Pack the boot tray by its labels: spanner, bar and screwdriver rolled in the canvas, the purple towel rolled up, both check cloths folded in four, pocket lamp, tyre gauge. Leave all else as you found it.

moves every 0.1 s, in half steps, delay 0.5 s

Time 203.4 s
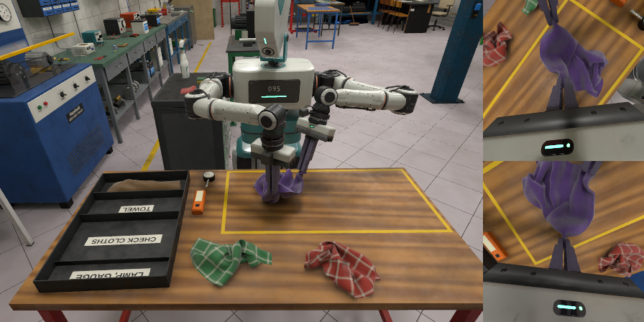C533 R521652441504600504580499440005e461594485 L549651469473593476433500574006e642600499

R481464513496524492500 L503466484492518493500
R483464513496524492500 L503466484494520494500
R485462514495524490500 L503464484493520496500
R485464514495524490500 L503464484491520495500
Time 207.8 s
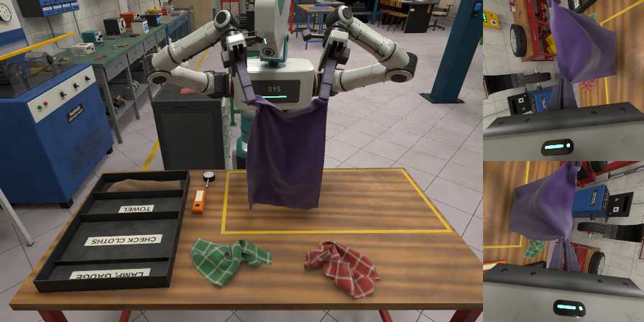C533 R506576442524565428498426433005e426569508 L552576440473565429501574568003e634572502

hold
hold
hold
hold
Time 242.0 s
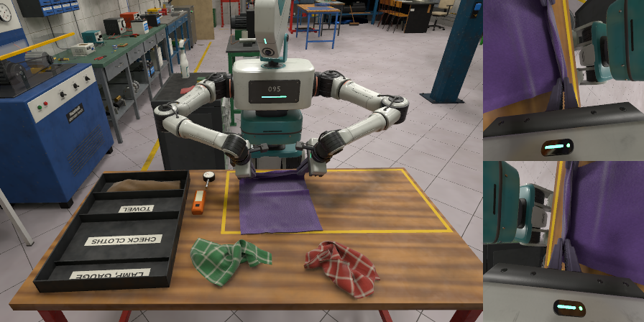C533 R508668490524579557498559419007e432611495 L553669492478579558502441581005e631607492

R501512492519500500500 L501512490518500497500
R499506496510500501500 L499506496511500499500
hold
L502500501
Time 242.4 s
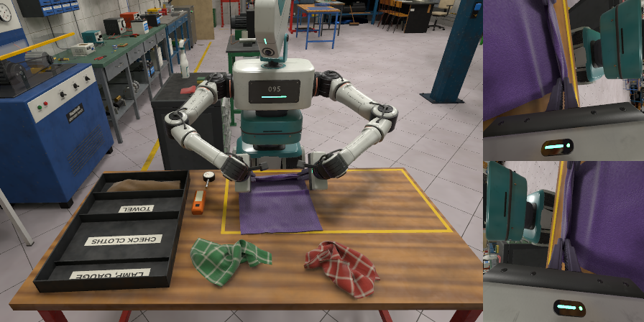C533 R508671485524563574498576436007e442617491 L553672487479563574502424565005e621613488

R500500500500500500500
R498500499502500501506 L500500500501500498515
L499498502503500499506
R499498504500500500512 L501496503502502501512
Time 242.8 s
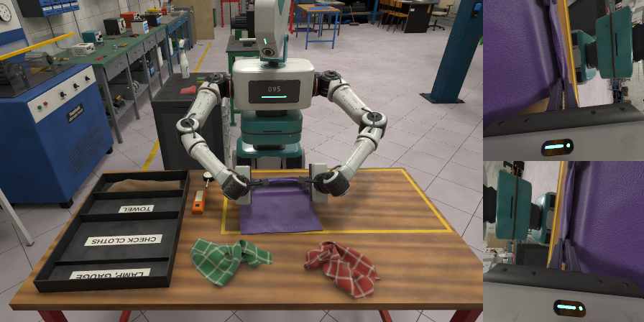C533 R508674483524553582499584446007e450621489 L553674484479553582501416554005e613618486

R501494504 L501494504
R501492503500500500506 L501494504501500498508
R499492496 L499492497
R499490489500500500505 L499490491498500499514
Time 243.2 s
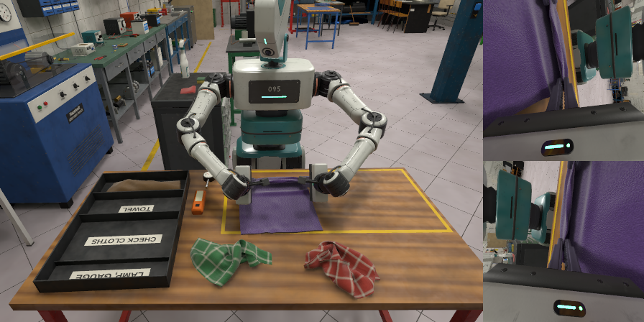C533 R508674483524553582498584446007e450621489 L553674484479553582501416555005e613618486

R500490481498500499500 L497490482
R501490477496500499504 L499490477497500501505
R503490478 L499490478497500501500
R499490483496500501507 L499488483496500501507
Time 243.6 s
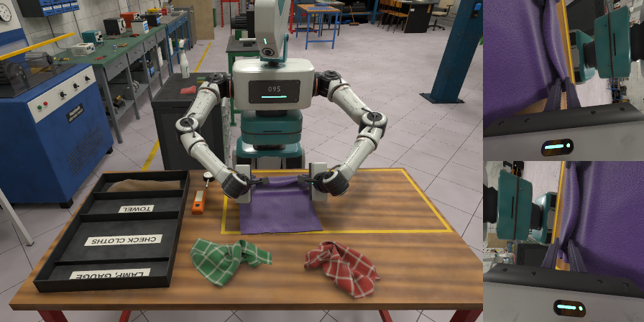C533 R508673483524553582498584446023e449620489 L553673485479553582501416554012e614618486

R499490491489500501500 L499490489487500500500
R501492498480500502507e467470504 L501492498481500500507e530468504
R501494504474500502500 L501492504475500500500
R500494506468500500507 L500494506468500500507
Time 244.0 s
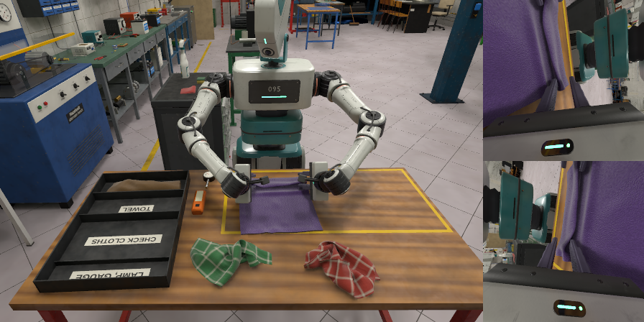C533 R508670480524554581499583445032e452619488 L553671481479554582501417555032e611617485

R501494509465500499500 L499494508464500501500
R501494509464500501507 L499494508464500501507
R502498507464500501500 L499496508464500501500
R502500507464500501500 L499500508464500501500
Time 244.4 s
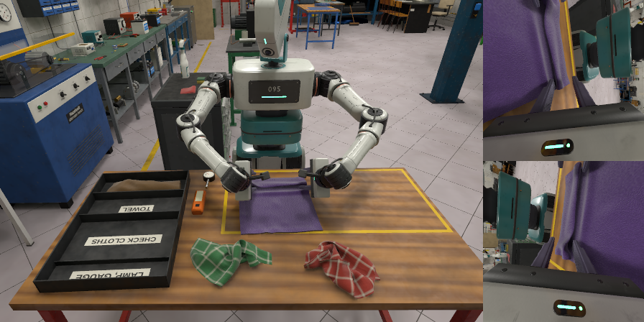C533 R508668478524559577498580440046e450615488 L553669479479559578501420561046e614613485

R501502509464500501500 L499502508464500501500
R501504509464500501500 L499506508466500501500
R503508511465500499500 L499508510465500503500
R503510511464500501500 L501510511463500502500
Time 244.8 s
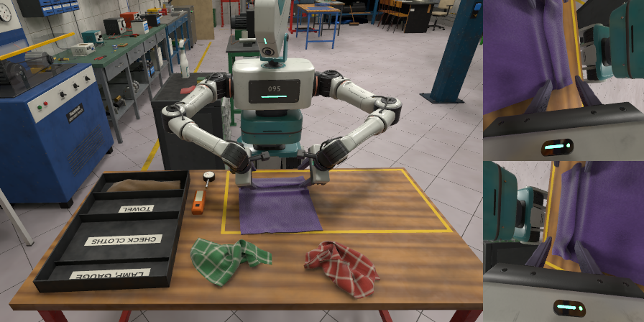C533 R508667480523578558498560420060e437608492 L553668481480579558501441580060e625605489

R501510511464500501500 L501510511464500501500
R501508511464500501500e477484520 L499508510464500501500
R500506506466500499500e482484517 L496506505466500501500e515486513
R501504504470500501500 L497504503470500501500e506484508
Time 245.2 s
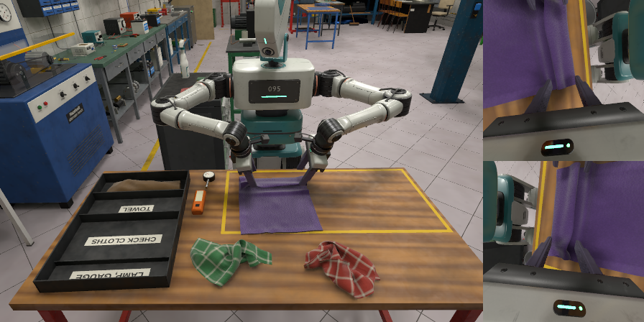C533 R509668482522592533498535406060e428604497 L552668483479592534501465594060e634600494

R499502502481500500500 L499502502481500500500
hold
hold
hold
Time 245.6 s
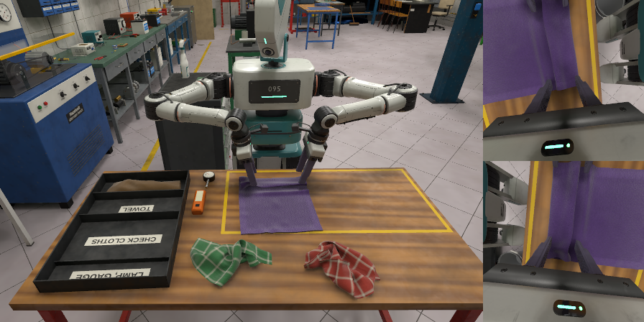C533 R509670484522597506498507400060e422601502 L552671485478597507502493600060e641597499

R501502504504498501511 L492500504504500499510
R502502507508498501521 L483500507506498500520
R501502509510498501500 L478502508508496501500
R501504509508496501532 L478502509510498501529
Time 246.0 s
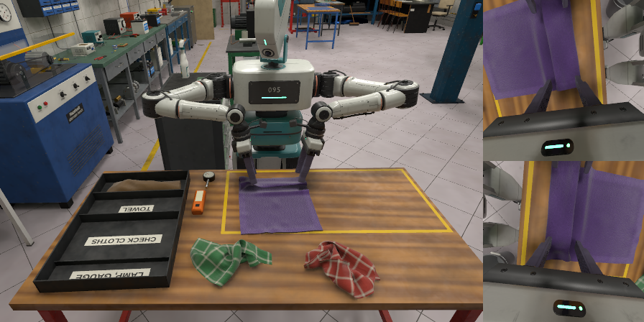C533 R509671485522597491498492400060e420600504 L552671486478597492502508600060e642595500

R502504507506496500500 L481502506508498501500
R500504506506498500500 L484504503506498500500
R501508504 L491508501
R501514503 L496514501
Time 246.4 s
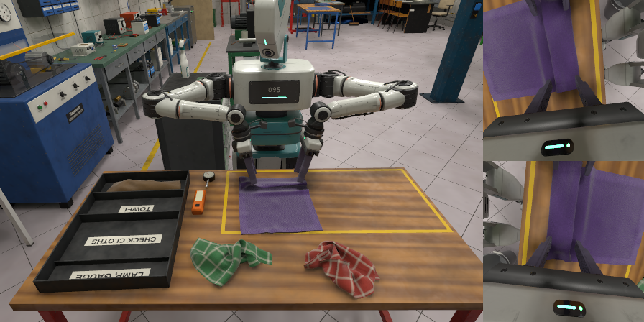C533 R509671485522597494498495400060e420600503 L550671487478597495501506600061e640595499

R499520502 L499518502
R499522502500500500496 L502520501500500500496
R500518500 L502520501
R500514500 L500516500
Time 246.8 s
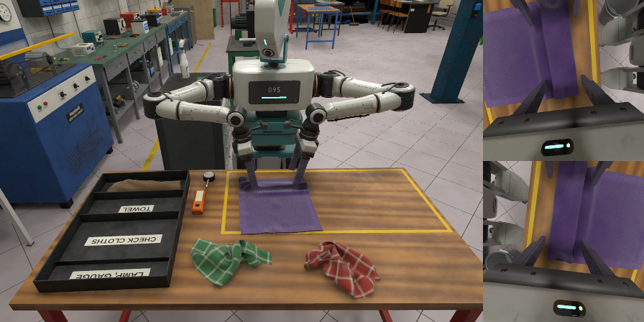C533 R509671487522598500501500400092e421601502 L546672488478598500499500600090e636596495

R498508499500500500506 L500508500499500502506
hold
R500500500
hold
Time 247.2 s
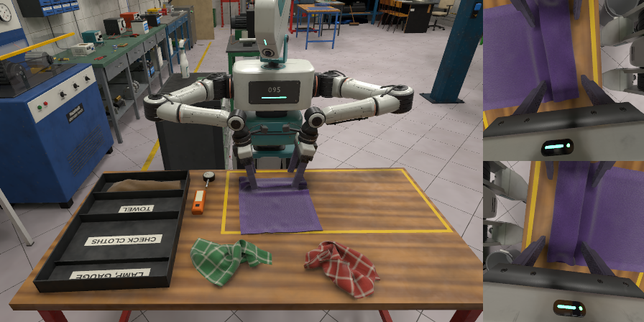C533 R509675488522598501501501400092e421603502 L545675488478598501499499600090e635598495

hold
hold
R501500503498500499489 L499500502498502499490
R502500507498502499478 L498502506499502497479
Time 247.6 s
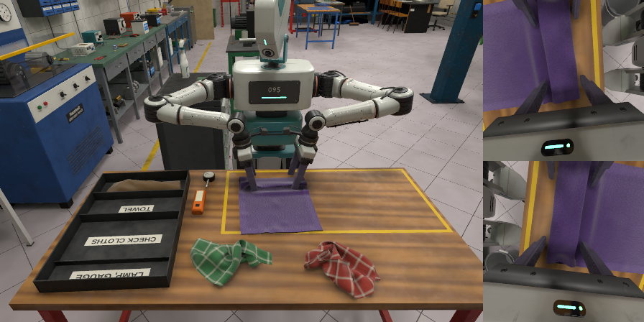C533 R509677488522598501501501400088e421604502 L546678488477597501499499600086e636599495

R501502509 L499502508
R500502506501500498468 L500504506500500500469
R500502506 L502504507
R500502506500500500490 L502504507500500500481
R500502506 L502502507
R499502508500500500490 L501502509500500500490
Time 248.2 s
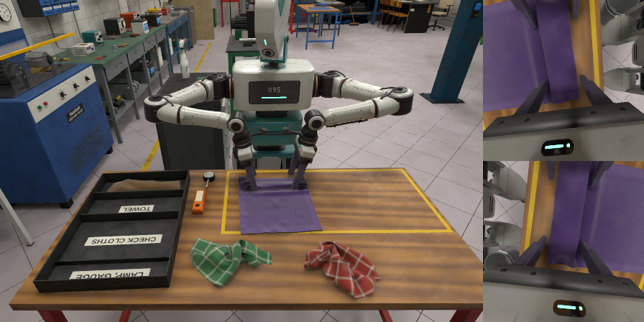C533 R509677488522598500500500400088e421604502 L545678489478598500500500600086e635599495

R501502511 L499502510
R501500511500500500490 L499502510500500500492
R501500509e500492500 L499500510
R499500508500500500492 L501500509500500500491
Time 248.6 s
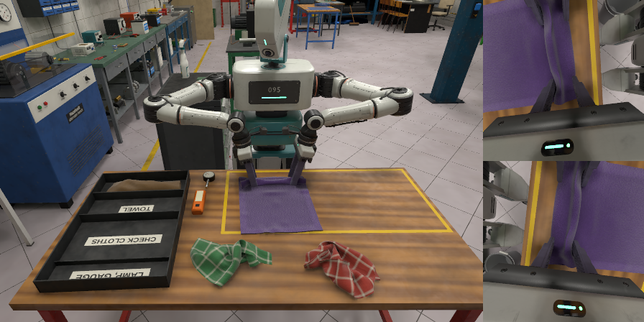C533 R509678490523597500500500400047e420604503 L546678490478598500500500600045e636600495

R499500508 L501500509
R499500510500500500491 L501500509500500500491
R499500510 L501500509
R499500508 L499502508
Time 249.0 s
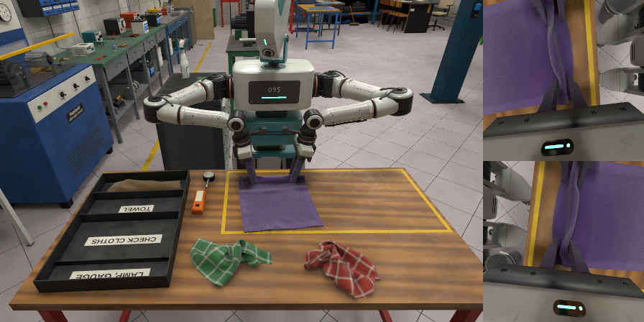C533 R510678492523597500500500400026e420604503 L545679492478598500500500600026e636600495

R500502506 L500502506
hold
R500500500500500500496
R500500500500500500509
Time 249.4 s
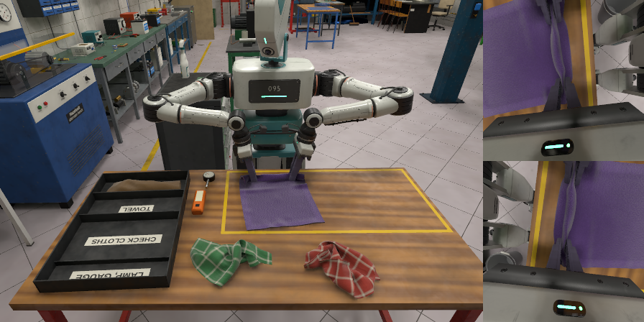C533 R510678493523597500500500400012e420603503 L546678494478598500500500600012e636599495

hold
hold
R499496502506498502492 L501496504506498500494
R500490506512498502500 L501488509513498500494
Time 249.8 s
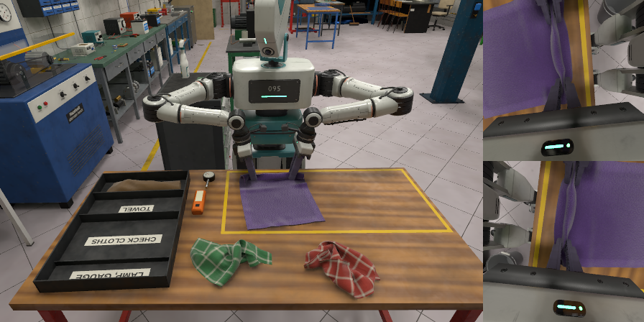C533 R510678495523597500500500400011e420604503 L545678495478598500500500600012e636599495

R502484507516498501500 L503482511517498499494
R501480509518496502500 L502480513517496499495
R499478508518496502500 L501478515519496500495
R501478509519496500500 L502480513521498501495
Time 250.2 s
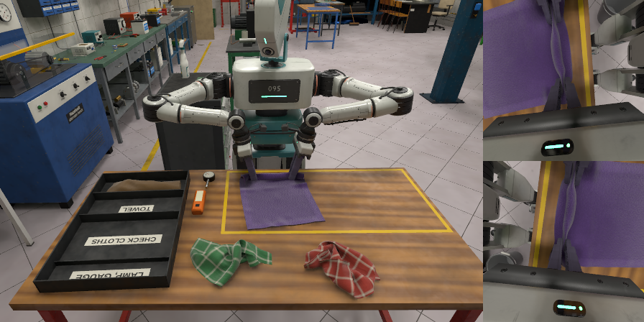C533 R510678495523597501500501400011e419604503 L545678496478598500500500600012e636599495

R501482509521496501500 L503482511523498501500
R499488508523496501500 L503488511523496501500
R500494506527496503500 L501494509527496501500
R499498504531496502500 L502500507531496502500
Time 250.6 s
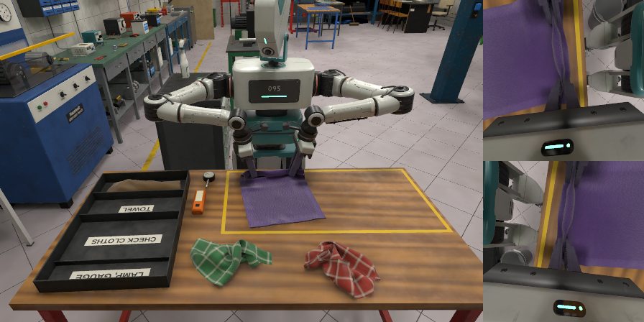C533 R510674497521597513502513401006e421603502 L546674498478597512497487599010e636599495

R498500499535496503500 L503502505535496503500
R499502497535494503500 L503502503535496501500
R499502496535494503500 L501502503535496501500
R498504493533496503500 L502502501534496501500
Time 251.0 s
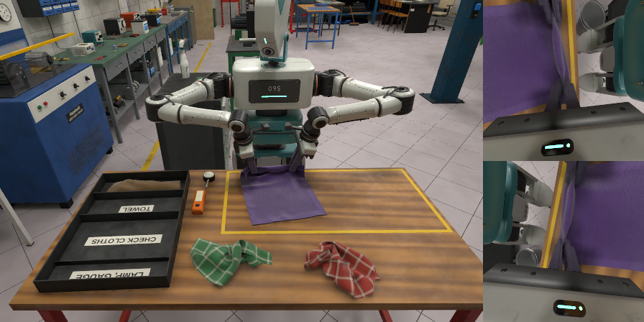C533 R510670498521593529505529404006e423603500 L546671501476593527495471596010e637599496

R499506491528498503500 L503504497531496502500
R499510491526498504500 L502508494527500503500e480520489
R499512489526498504500 L503512492525502502500
R499512489524500504500 L505514491525500500500
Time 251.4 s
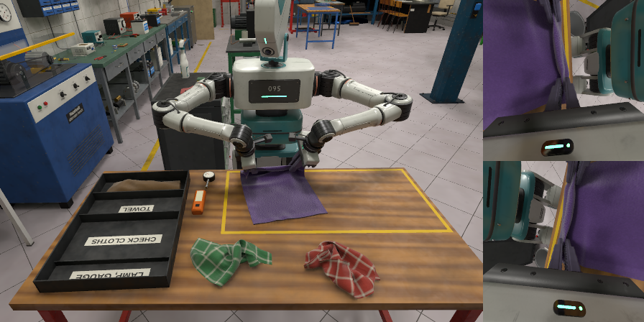C533 R510670498518585550507550414006e430607496 L546671501473584546493450587009e636605495

R500512487522500503500 L506514489523500501500
R499514489520498504500 L504514489521502501500
R499512491518498504500 L503510491519502500500
R498508493514500503500 L504508495516500501500
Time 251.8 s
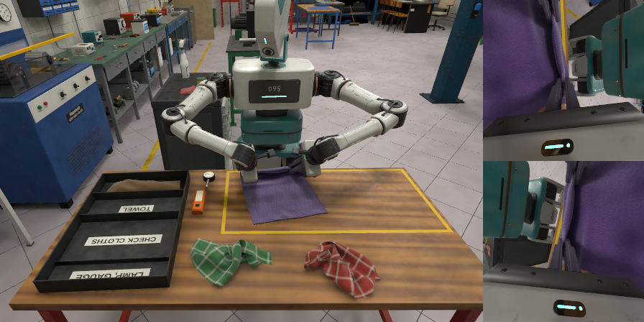C533 R510672496515569570508570429006e438612492 L546672500470569565493430571009e632610493

R497504497508500503500 L503504497
hold
L502500501501502498500
R498500499
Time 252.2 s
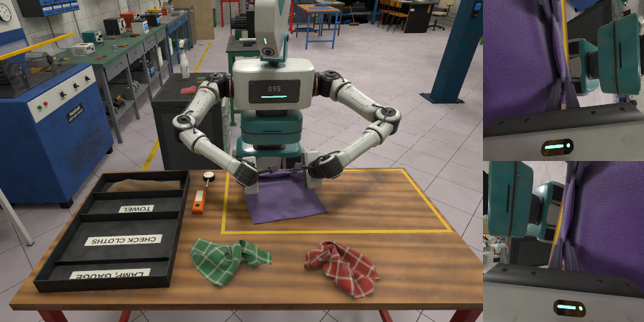C533 R511674493514557581506581442006e447618489 L547674498469557576494419558009e627616491

hold
R498498499500500500515 L504500501501502498515
R497496503499500502507e499490497 L504496501501502498507
R496494505499500502514 L503494503499502497514
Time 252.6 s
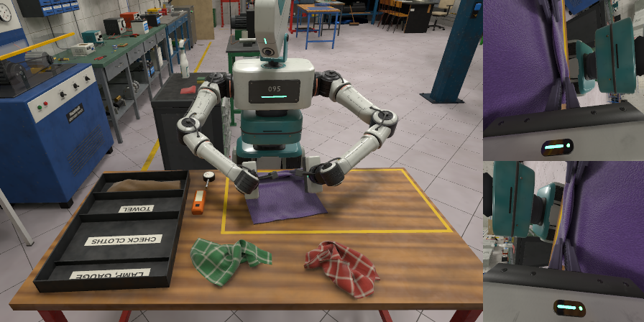C533 R511675493514553584506584446006e450620489 L547675497468552579495416554009e625619490

R497492503 L503494505
R497494501 L505494504
R490496499499500502508 L511494504501500498500
R480496497499500502508 L522496503501500498508
R467498497 L533498503
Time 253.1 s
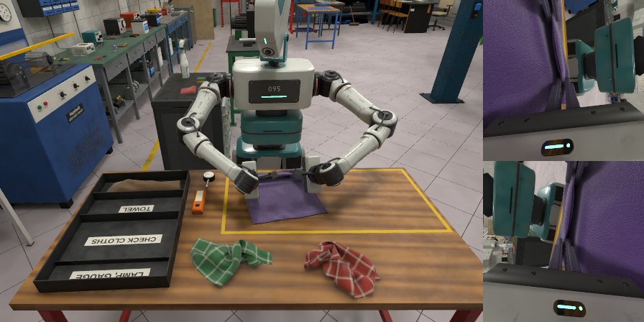C533 R511674493514553584505584446006e450620488 L547674497469552580495415553009e624619490

R459498497 L542500501
R453498495 L547500503
R453498495e472488508 L547500503498502499500
R457498496498500499500e475478506 L546500503e528490516
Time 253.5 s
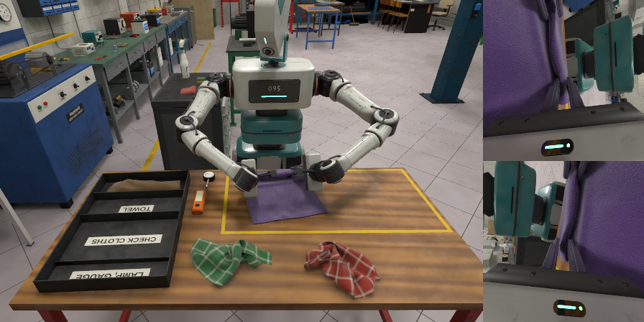C533 R509673493513553584505584446022e449618489 L548673498470553579494416554023e626618491

R463496496498500499503e479478506 L537498502500500500505
R472496497e486486504 L526498504500500500500
R482498498494498500506 L515498505494500498504
R491494497484500499500 L508494501484500497500
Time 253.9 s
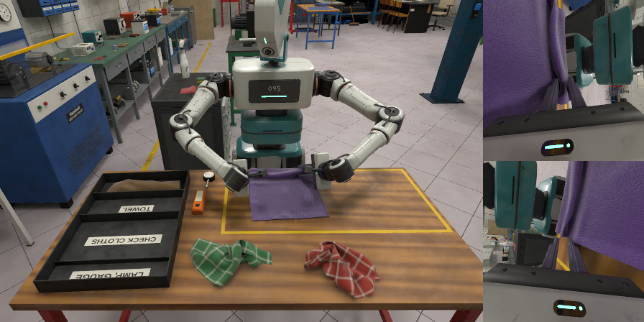C533 R501673492513553584504584446023e443617491 L557673499470553579494416554025e632617494

R495490496475500498508 L502490501475500498500
R497486497472500497500 L502486501469500498500
R499484497468500496500 L503482499465500497504
R498484499463500496500 L501480498465500497500
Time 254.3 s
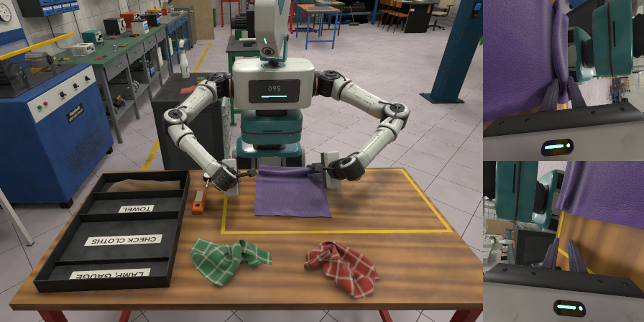C533 R493672492514554583505583445023e438614492 L565673499470554579494416555025e637615497

R500486500463500496504 L500484500465500497506
R502490501463500496500 L501492498463500496500
R508496503465500497500 L494498498464500494500
R517500506465500497500 L485500501466500495500e508476509
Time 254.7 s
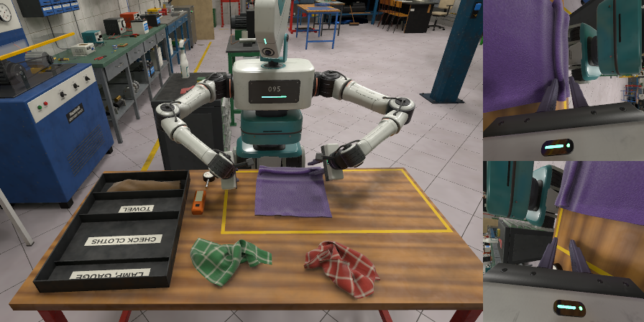C533 R491671491514565575506575434031e431608495 L566671500471565571493425566029e643610501

R530502512466500495503 L472502503467500497503e498478499
R544504519466500495500 L456504504465500497500
R554506522465500497500 L446504505465500497500
R557504519465500497500 L444504504465500497500
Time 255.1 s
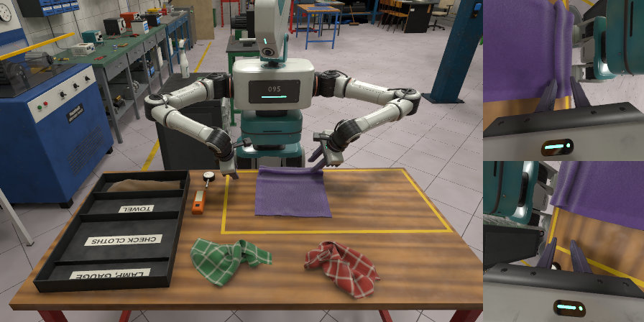C533 R491667491516584551508551414035e421602503 L566668500474584547491449586035e649604507

R551502517468500496500e517482487 L451504502467500497500
R542502514470500494500 L461502502469500498500
R527500507478500497505 L475502500477500499505
R512498502490500499500
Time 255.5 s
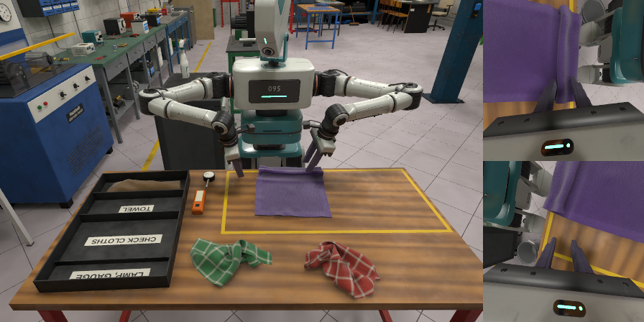C533 R497668494519594527509526404038e416599507 L560668500477595523489474596038e649600506

hold
R500500500501500498500 L502500501500500500500
R499500502501500498497
hold
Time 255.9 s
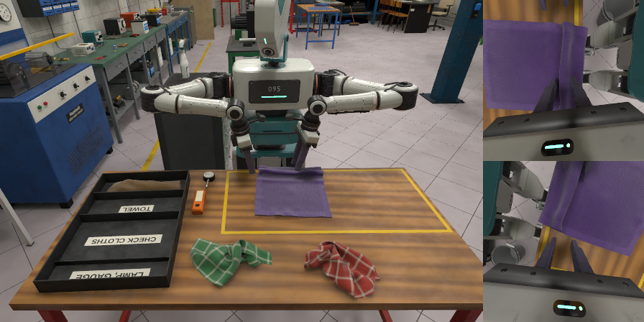C533 R507669498521598505510503401038e419595504 L550669501479598501489497599038e639596498

L500500500
hold
hold
R500502487501502503500 L504500487501502498496
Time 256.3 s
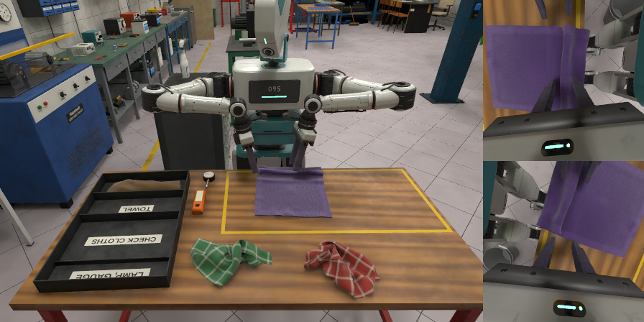C533 R510668498522597497509495401043e420595504 L548669501480598494489504599043e637596496

R501502473503506505500 L510500472501504496495
R503502461503506505503 L515500456501506496500e508494507
R503502453500506506496 L518502447502508494500e509494505
R503502446502508507500 L522502440502508494494e506498506
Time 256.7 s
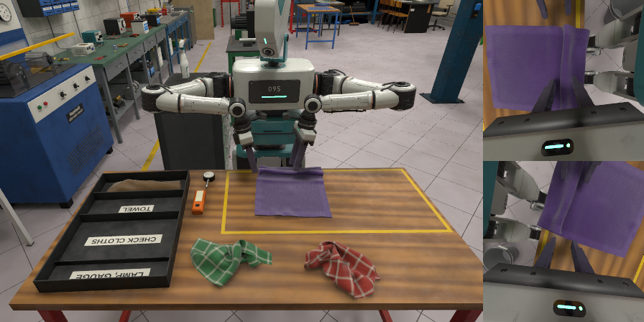C533 R510668499523597498510495401040e420595504 L548669501480598493489504599043e637596496

R505502441502508507495 L524502434504508495497
R505502434502508507500 L524500428502508494500
R506502432502508507500e530492479 L525500426502506494500
R506504432500508506500e535492478 L525504426502506494500
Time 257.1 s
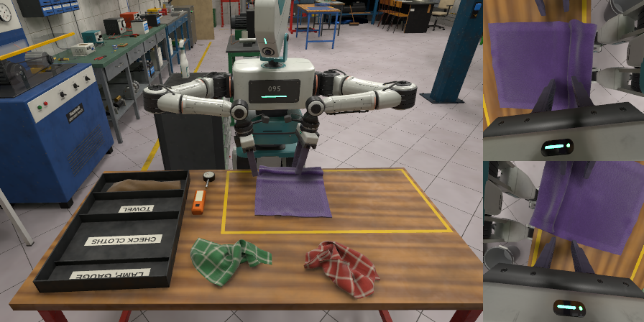C533 R510669493520598498507497400040e422595502 L550669496482598495492504600042e638595497

R507504435500506506497 L524504428500506494497
R508506437501506504500 L523504432500506494507
R509504442501504504500 L522502436499506496500
R508504450499504504500 L517502442
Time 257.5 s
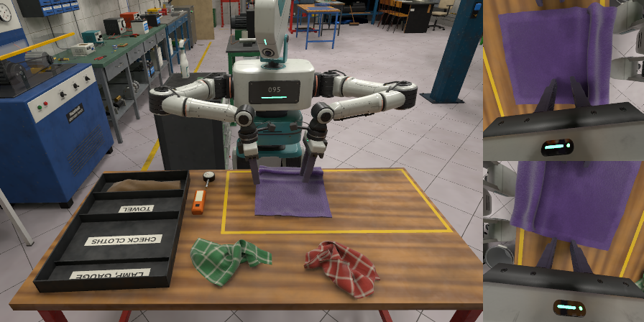C533 R511669480514599499501499400035e428595497 L555670481485599498499502600035e639595498

R508504458 L515504450501502498500
R508510465 L510510459
R508520469500500500503 L505518466498500499503
R508528475 L506528470
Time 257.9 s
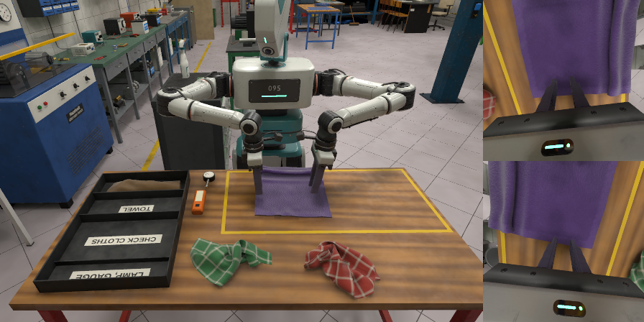C533 R513670464510600500495501400032e436594493 L561671464490600501504499600032e637595496

R507532479 L506532475498500499495
R506528481 L503530480
R504522487498500499495 L499522485
R503512492 L501512492
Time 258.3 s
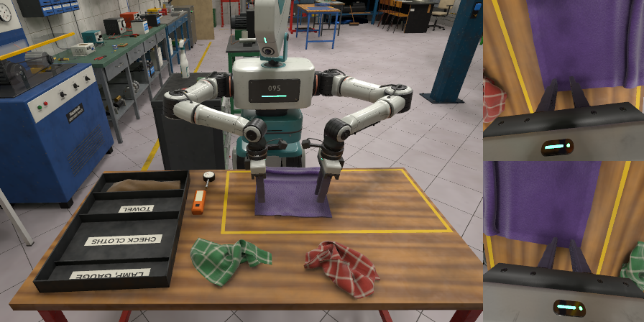C533 R515672455508600500494501400032e442596490 L564672453491600502506498600035e634597494

R501504498
hold
hold
hold
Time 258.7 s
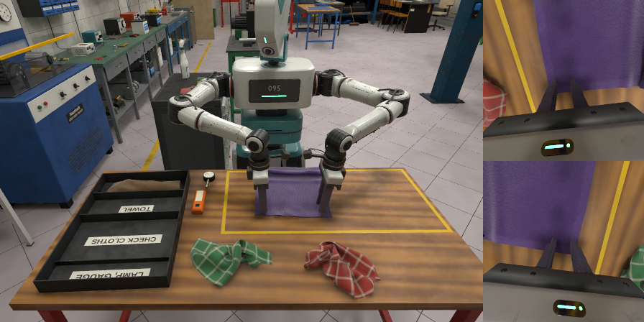C533 R516678451508600501494501400035e446600488 L565678449491600501506499600029e631600492

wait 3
L500502500
hold
R497502497 L497502497
R492502491 L494502492
R489502484 L490502486
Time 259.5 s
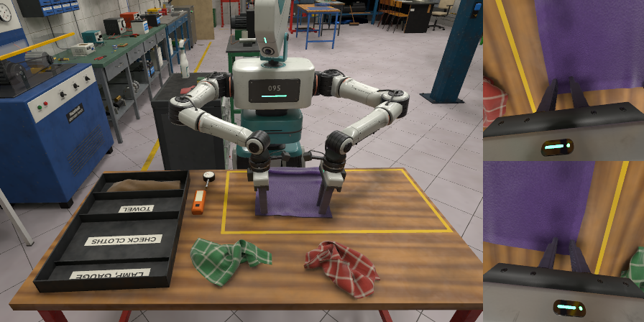C533 R517679450508600500494500400030e447600488 L565680448491600501506500600030e631601492

R484502478 L485502480
R481504475 L480502477
R480504472 L479500474
R479502470 L478500472
R477504467 L478502472
R475504466 L478502472
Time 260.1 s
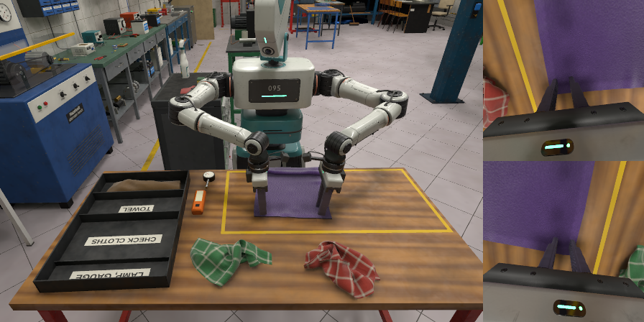C533 R515679448508600500494500400030e446600488 L564680446491600501506500600030e629601491

R477504469 L478500472
R479504470 L479500474
R480504472 L482502477
R484504478 L485502480
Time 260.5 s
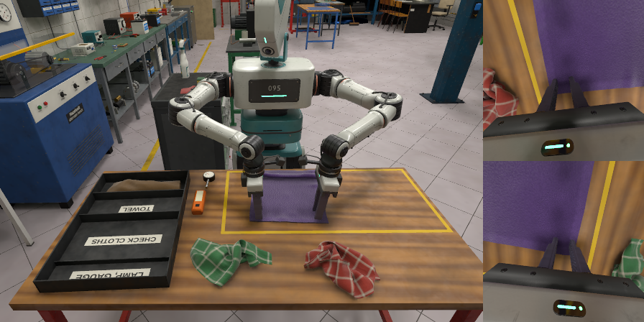C533 R512679443509600500494501400030e446601488 L560680441492600501506499600030e623602488

R489504484 L489500484
R493504489 L493500489
L497502497
hold
